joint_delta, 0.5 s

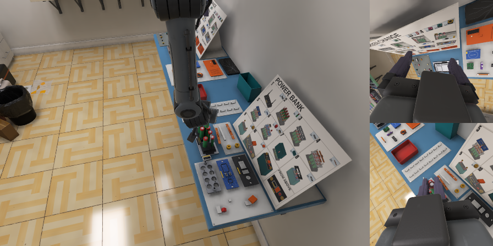R joints -32 74 -53 88 17 34 26, 130 -398 1001, 40 65 -65, 86 -51 3, 17. L joints -24 29 -12 125 5 -90 -8, 324 329 1114, 20 29 -93, -41 -84 -35, 94. Torso joints 757. Base. Camera -84 -1002 1622, 14 67 -73, 98 -20 0

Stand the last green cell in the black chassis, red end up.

R579336484235462684487483 L500501499500500500501500 B500500500
